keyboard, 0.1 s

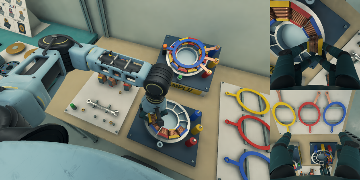R 450 310 136, 0 100 0, -38 0 -93, 112, tips 19 -66 131, 19 66 131, -19 66 131, -19 -66 131. L 66 484 205, 2 100 0, -99 2 -14, 26, tips 19 21 130, 19 -22 131, -19 -3 129, -19 6 129. Base. Camera 1441, 0 83 55, 100 0 0

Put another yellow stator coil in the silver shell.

L> f3 x15
